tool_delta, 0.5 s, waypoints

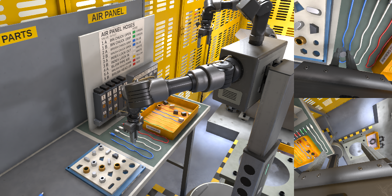R 427 569 1791, 0 100 0, 70 0 71, 110. L -51 846 1032, 1 100 0, 57 -1 82, 19. Base. Camera 936, 1 50 87, 100 -2 0

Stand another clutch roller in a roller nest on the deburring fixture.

R500500500 L485397522500501499481 B500500500
